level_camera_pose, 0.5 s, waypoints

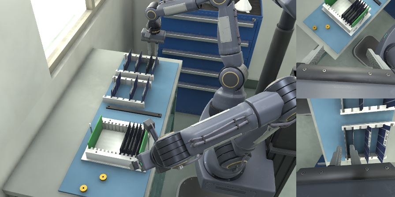R 29 894 1301, 0 100 -1, -98 0 22, 20. L 11 786 568, -23 85 48, 90 0 43, 110. Base. Camera 1058, 0 68 73, 100 0 0
R507724575500600499402500522020 L503696392477585548590500543110 B500500500

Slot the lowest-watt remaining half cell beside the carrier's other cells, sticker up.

R511737592500600499402500522020
